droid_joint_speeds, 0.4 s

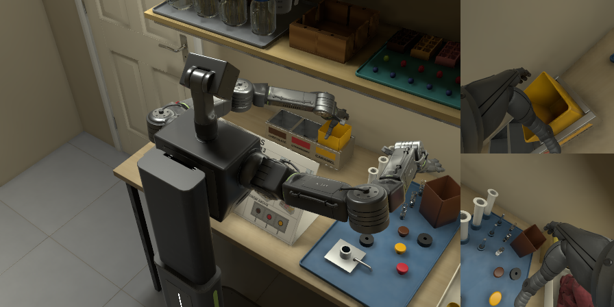R joints 32 111 -38 113 85 -46 34, 428 -500 253, 0 0 -100, 97 -26 0, 81, tips 12 -31 88, 17 110 90, 3 110 91, -11 111 87, -26 105 70. L joints 85 -9 -96 54 53 -70 70, 624 -119 148, 1 5 -100, -100 2 -1, 81, tips 13 31 89, 18 -110 90, 4 -111 91, -10 -111 88, -26 -104 71. Torso joints 776. Base. Camera -767 -805 1391, 56 50 -66, 62 -78 -6

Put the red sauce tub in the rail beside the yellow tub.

[0.00, 0.00, 0.01, 0.00, 0.00, -0.01, 0.00, 0.00, 0.000, 0.000, 0.000, 0.000, 0.000, 0.000, 0.000, 0.000, 0.000, 0.000, 0.000, 0.000, 0.000, 0.000, 0.000, 0.18, 0.39, 0.05, 0.52, 0.12, -0.14, 0.04, 0.00, 0.000, 0.000, 0.000, 0.000, 0.000, 0.000, 0.000, 0.000, 0.000, 0.000, 0.000, 0.000, 0.000, 0.000, 0.000, -0.001, 0.000, 0.000, 0.000]
